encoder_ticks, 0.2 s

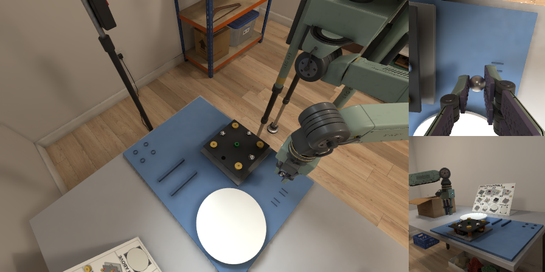R joints -83 103 75 119 71 96 136, 601 144 116, -1 0 -100, -9 100 1, 18. Torso joints 555. Base. Camera 894 138 666, -34 -40 -85, -71 70 -4
1107,3221,2906,3404,2860,3145,3590,18,555,0,0,2048

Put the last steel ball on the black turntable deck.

1212,3249,2921,3396,2842,3117,3495,10,555,0,0,2048
